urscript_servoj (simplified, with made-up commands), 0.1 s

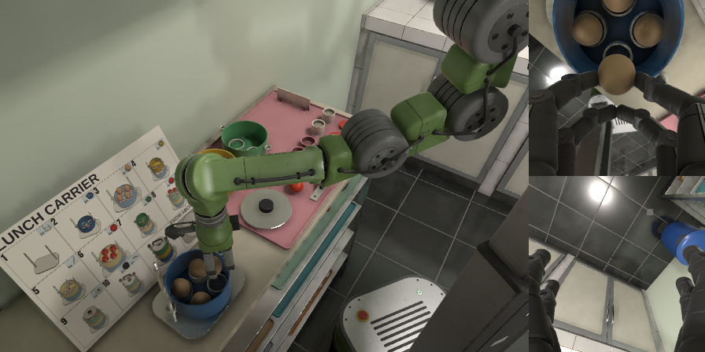R joints 32 -24 77 58 124 143 27, 408 -397 201, 0 0 -100, 42 91 0, 126, tips 18 -74 147, 18 74 147, -18 74 147, -18 -74 147. L joints 83 -10 68 37 138 120 -136, 130 625 122, -3 -3 -100, 98 -21 -2, 29, tips 18 22 146, 18 -24 146, -18 -6 141, -18 6 141. Torso joints 841. Base. Camera -333 711 859, 64 -26 -72, -37 -93 0
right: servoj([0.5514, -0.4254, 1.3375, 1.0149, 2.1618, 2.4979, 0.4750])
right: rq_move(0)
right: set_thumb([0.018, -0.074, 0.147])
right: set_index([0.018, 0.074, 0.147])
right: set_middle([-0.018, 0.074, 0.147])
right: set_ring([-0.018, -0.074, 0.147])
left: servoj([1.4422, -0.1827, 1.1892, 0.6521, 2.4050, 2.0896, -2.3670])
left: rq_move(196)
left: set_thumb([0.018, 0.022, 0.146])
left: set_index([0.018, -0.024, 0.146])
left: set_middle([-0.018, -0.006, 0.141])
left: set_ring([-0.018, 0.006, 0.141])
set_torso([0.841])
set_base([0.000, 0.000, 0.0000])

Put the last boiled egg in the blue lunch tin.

left: servoj([1.4413, -0.1896, 1.1939, 0.6559, 2.4038, 2.0917, -2.3673])
left: rq_move(226)
left: set_thumb([0.018, 0.008, 0.141])
left: set_index([0.018, -0.003, 0.139])
left: set_middle([-0.018, -0.002, 0.140])
left: set_ring([-0.018, 0.002, 0.140])
set_base([0.000, 0.000, -0.0001])
